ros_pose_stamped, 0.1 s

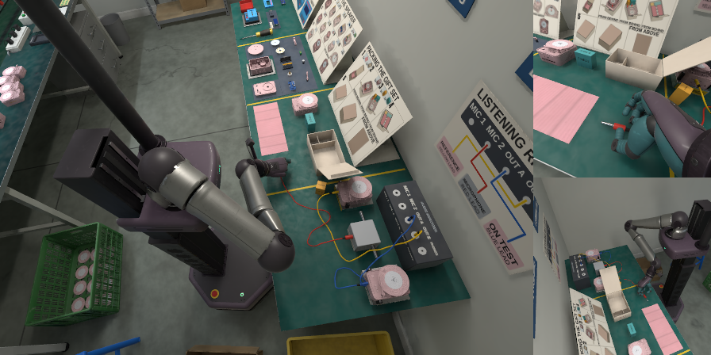R 313 264 29, -8 45 -89, 98 19 0, 14, tips 17 26 107, 17 68 108, 6 44 74, -10 40 66, -21 39 60. Base. Camera 402 -338 997, -12 49 -87, 99 4 -11
pose: {position: {x: 0.3132, y: 0.2639, z: 0.0294}, orientation: {x: -0.621, y: -0.748, z: -0.150, w: 0.181}}
gripper: {position: 0.0143}
thumb: {thumb_x: 0.0174, thumb_y: 0.0264, thumb_z: 0.1066}
index: {index_x: 0.0175, index_y: 0.0677, index_z: 0.1079}
middle: {middle_x: 0.0064, middle_y: 0.0438, middle_z: 0.0741}
ring: {ring_x: -0.0101, ring_y: 0.0402, ring_z: 0.0661}
little: {little_x: -0.0210, little_y: 0.0388, little_z: 0.0599}
base: {forward: 0.0000, left: 0.0000, turn_left: 0.000}

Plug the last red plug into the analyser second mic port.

pose: {position: {x: 0.3134, y: 0.2651, z: 0.0150}, orientation: {x: -0.621, y: -0.748, z: -0.150, w: 0.181}}
thumb: {thumb_x: 0.0174, thumb_y: 0.0262, thumb_z: 0.1066}
middle: {middle_x: 0.0064, middle_y: 0.0439, middle_z: 0.0735}
ring: {ring_x: -0.0102, ring_y: 0.0403, ring_z: 0.0653}
little: {little_x: -0.0208, little_y: 0.0392, little_z: 0.0596}
